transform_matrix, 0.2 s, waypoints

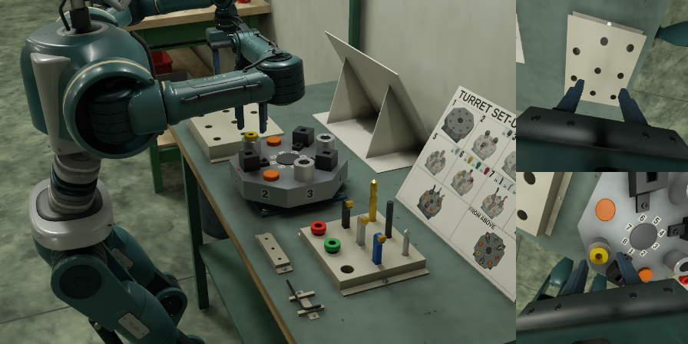R 394 55 158, 0 0 -100, 70 -71 0, 50. L 425 320 212, 0 0 -100, -100 1 0, 61. Base. Camera -49 -1308 798, 28 84 -47, 94 -34 -4
right matrix: 0.713 0.701 0.004 0.394 0.701 -0.713 0.000 0.055 0.003 0.003 -1.000 0.158; gripper: 0.050
left matrix: -0.011 -1.000 0.000 0.425 -1.000 0.011 -0.002 0.320 0.002 0.000 -1.000 0.212; gripper: 0.061
base: 0.000 0.000 0.000

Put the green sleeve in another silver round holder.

right matrix: 0.714 0.700 0.004 0.398 0.700 -0.714 -0.001 0.018 0.002 0.004 -1.000 0.180
left matrix: -0.011 -1.000 0.001 0.425 -1.000 0.011 0.000 0.320 0.000 -0.001 -1.000 0.212
